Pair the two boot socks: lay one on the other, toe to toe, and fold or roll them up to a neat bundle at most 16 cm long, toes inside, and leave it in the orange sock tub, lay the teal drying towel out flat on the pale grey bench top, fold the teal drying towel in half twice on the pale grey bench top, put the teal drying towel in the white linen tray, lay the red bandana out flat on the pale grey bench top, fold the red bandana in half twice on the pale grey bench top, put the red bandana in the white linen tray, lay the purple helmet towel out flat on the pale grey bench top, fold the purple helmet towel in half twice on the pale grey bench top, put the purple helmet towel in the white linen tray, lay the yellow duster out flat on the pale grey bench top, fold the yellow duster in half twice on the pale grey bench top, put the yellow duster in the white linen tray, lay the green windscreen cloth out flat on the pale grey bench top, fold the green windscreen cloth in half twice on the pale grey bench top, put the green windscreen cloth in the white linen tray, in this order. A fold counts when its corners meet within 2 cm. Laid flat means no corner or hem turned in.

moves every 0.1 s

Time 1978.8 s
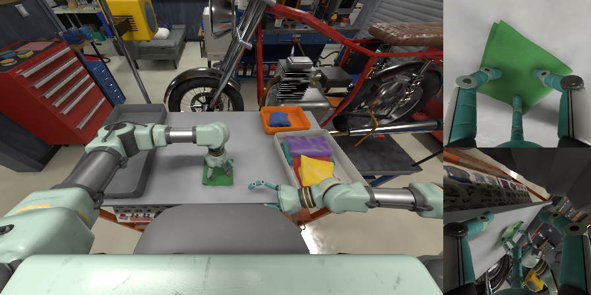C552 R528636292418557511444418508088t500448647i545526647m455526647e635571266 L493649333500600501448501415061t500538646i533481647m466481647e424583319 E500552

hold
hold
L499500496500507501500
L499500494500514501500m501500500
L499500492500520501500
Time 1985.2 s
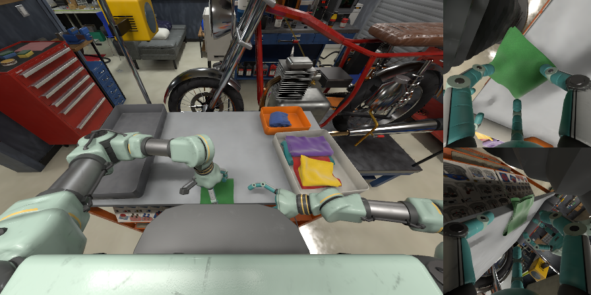C552 R527640293417551520450414513088t500448647i545526647m455526647e635579259 L489637307517598496407517532087t500552647i544474647m455474647e409586313 E500552

R498502498501505502500 L472490497495484483500
R499501498501505502500 L471491497494484483500e443514456
R498501498501505502500 L471493497494484484500e446513452
R498502498501505503500 L471495497495484484500
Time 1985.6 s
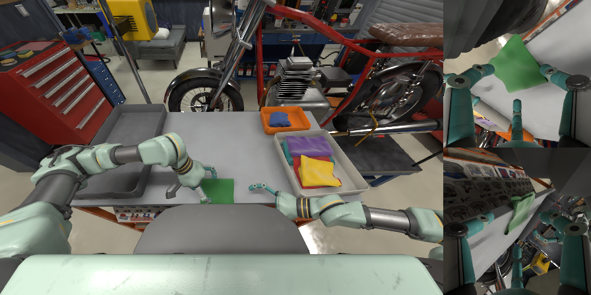C552 R527641293417549525453413515088t500448647i545526647m455526647e635583254 L481634306536593495408536514087t500552647i545474647m455474647e391590300 E500552

R498503498 L473497496496485483500
R498504499501503502500 L475499494497487482500
R498504499 L477500488500489480500
R496505499 L478501482502491479500
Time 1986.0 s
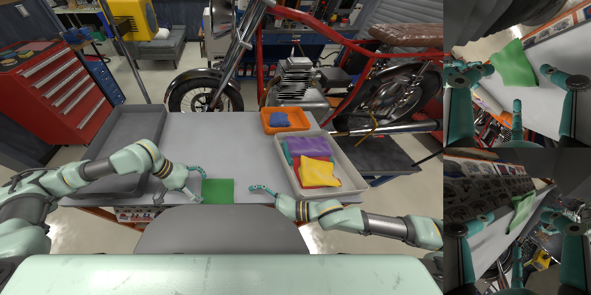C552 R526642293416547529456412516088t500448647i545526647m455526647e634586251 L474634305554584498416554498087t500552647i545474647m455474647e376593282 E500552

R496506499 L480502477504491478500
R494507499 L482502473504492478500
R494508499 L486502473504492478500
R492509499 L490504476504492479500
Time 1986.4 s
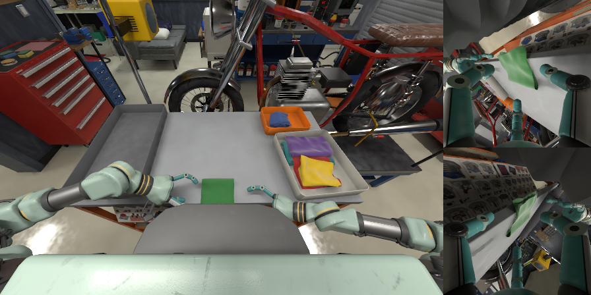C552 R525645293416547529456412515088t500448647i545526647m455526647e633589251 L468634298573568507432573493087t500552647i545474647m455474647e364591260 E500552

R488512499 L496514481504489481500
R483513499 L501525487504486485500
R480513499 L508536491504484488500
R481510498 L514540495503484490500
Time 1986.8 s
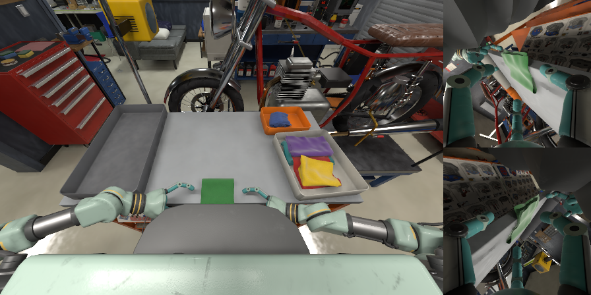C552 R520649293416547529456411515088t500448647i545526647m455526647e630596252 L468641293582553520448585488087t500552647i545474647m455474647e361592246 E500552

R485506498 L517534497502487493500
R490503498 L517525500501491495500
L512513501
hold
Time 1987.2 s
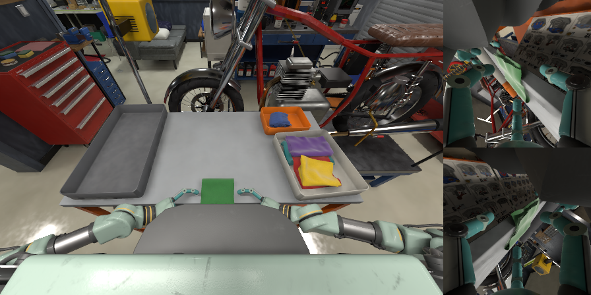C552 R516651293416547529456411515088t500448647i545526647m455526647e627601252 L473650294583547531456588484087t500552647i545474647m455474647e367603239 E500552

hold
L500500499500499500500
hold
R500499499
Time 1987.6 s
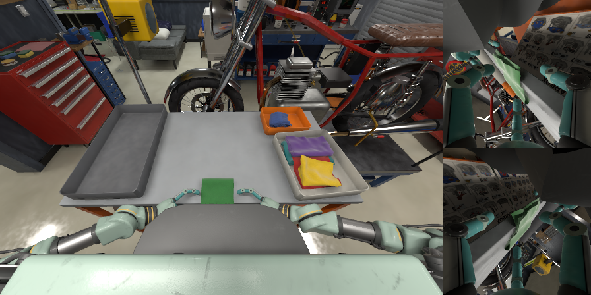C552 R516651293417547529456412515088t500448647i545526647m455526647e627601251 L473651294583547532456588484087t500552647i545474647m455474647e368604238 E500552

hold
hold
hold
R502499500 L501499500
hold
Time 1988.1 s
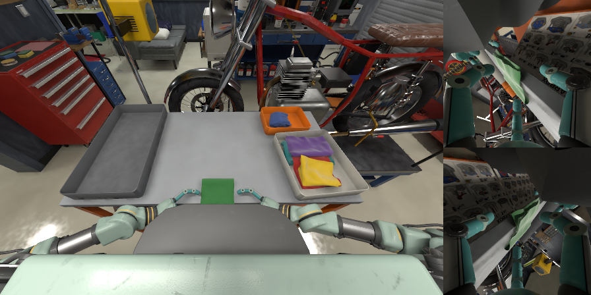C552 R516651293416547529456412515088t500448647i545526647m455526647e627601252 L473651294583547532456588484087t500552647i545474647m455474647e368604238 E500552

hold
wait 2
R496501500t500505500i497498500m504498500 L502500500t500495500i496502500m504502500
R492502502 L504501502
R486504504t500505500 L508503504i496502500m504502500
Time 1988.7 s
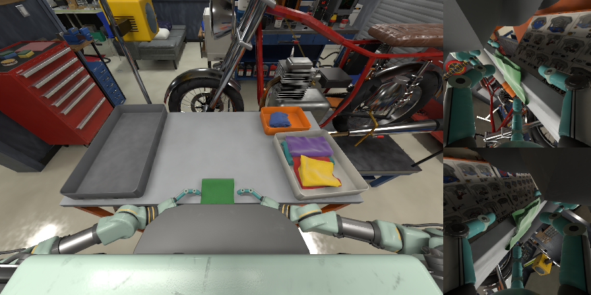C552 R516651294416547529456412515083t500451647i543525647m457525647e626602252 L474651294583547532456588484082t500548647i542476647m457475647e369605238 E500552

R483504505t500504500i496497500m504498500 L512503505t500499500i499501500m501501500
R480502506t500501499i498499499m502499499 L515502505t500495499i494504499m507504499
R479500505t500506499i492495499m508495499 L516500504t500498500i498501500m502501500
R482498504t500502499i497498499m503498499 L515499503t500494499i493504499m507504499
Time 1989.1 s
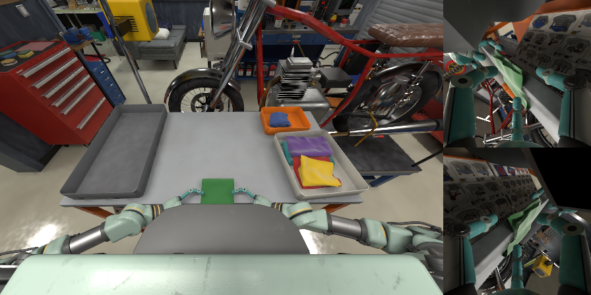C552 R510653296416547529456412516074t500455646i539523647m461522646e622607254 L478652296583547532456588484072t500544646i538478646m462478646e372610239 E500552

R486498502t500500501i500499500m499500500 L512498502t500501500i501499500m499499500
R492498501i502501500m497502500 L508498501t500501500
hold
hold
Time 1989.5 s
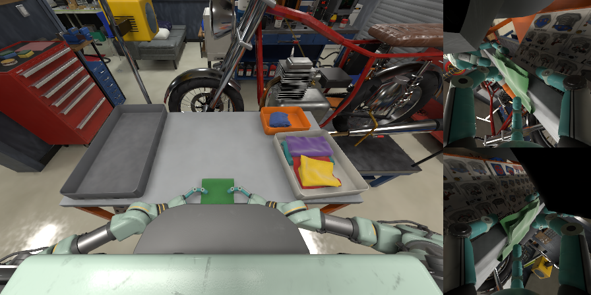C552 R506652296417547529456412516074t500455647i538522646m461522646e619610255 L481652297583547532456588484073t500545646i538478646m462478646e375613239 E500552

R499499499
Rt500500499
hold
R499498499 L501498499
R498496498 L503495499
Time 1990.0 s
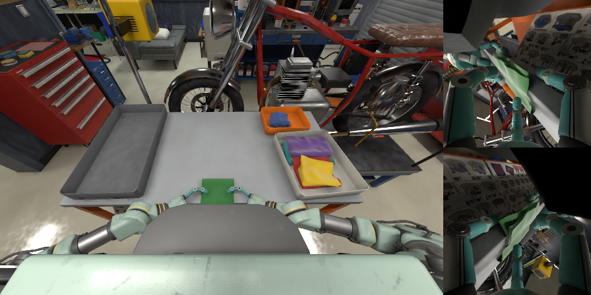C552 R506653296417547529456412515074t500455646i539522646m461522646e619610255 L481652297583547532456588484074t500545647i539477646m461478646e375614239 E500552

R496493497 L504493498
R496491497 L504491497
R497490497 L503491497
R498490497 L503491497e503503497
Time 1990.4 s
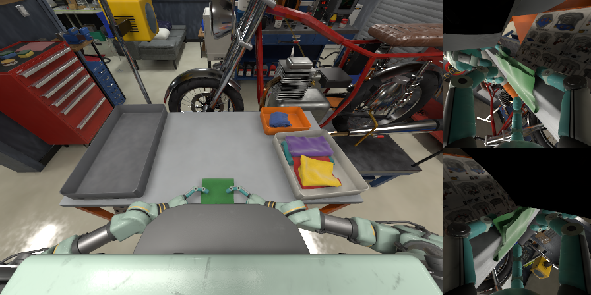C552 R505650296416547529456412516074t500455646i539522646m461522646e618611255 L483650296583547532456588484074t500545647i539477646m461478646e376614238 E500552

R499491497 L502492497e502503497
hold
R500497498 L500497498
hold
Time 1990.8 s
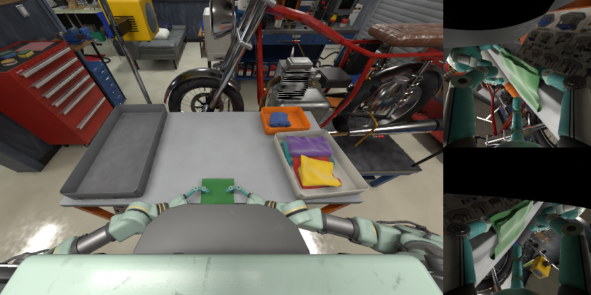C552 R504648295417547529456412515074t500455646i539522646m461522646e619611255 L483648296583547532456588484074t500545647i539477646m461477646e376615237 E500552

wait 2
R502501497t500508500i493496500m507496500 L498501498t500492500i493504500m507504500
R503503496t500512500i490494500m510494500 L496503496t500488500i490506500m510506500
Rt500512500i490494500m510494500 L496504496t500488500i490506500m510506500
R502502497t500502500i497499500m503499500 Lt500498500i497502500m503502500
